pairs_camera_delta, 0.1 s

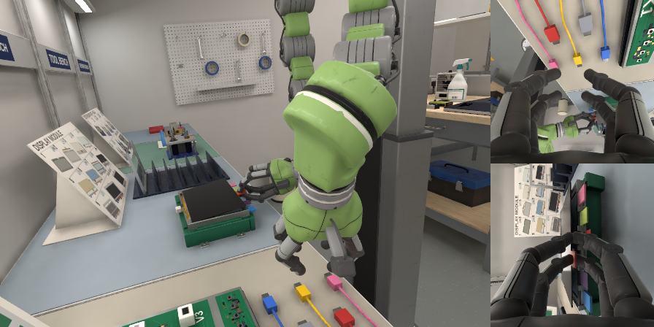R -4 67 808, -90 29 32, 40 83 38, 0, tips 18 -4 145, 18 5 146, -18 7 146, -18 -4 146. L 103 137 434, 8 71 70, -100 10 2, 31, tips 18 23 146, 18 -23 146, -18 -23 146, -18 22 146. Base. Camera 371, -10 -95 -30

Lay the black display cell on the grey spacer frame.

R: position x=+3 y=+10 z=+4 rotation rx=-0.2 ry=+0.2 rz=-0.4 thumb thumb_x=+0 thumb_y=+29 thumb_z=-20 index index_x=+0 index_y=-42 index_z=-34 middle middle_x=+0 middle_y=-41 middle_z=-32 ring ring_x=+0 ring_y=+41 ring_z=-33 | L: position x=+0 y=+0 z=+0 grip=+1 thumb thumb_x=+0 thumb_y=+0 thumb_z=+0 index index_x=+0 index_y=+0 index_z=+0 middle middle_x=+0 middle_y=+0 middle_z=+0 ring ring_x=+0 ring_y=+0 ring_z=+0 | base forward=+0 left=+0 turn_left=+0.0
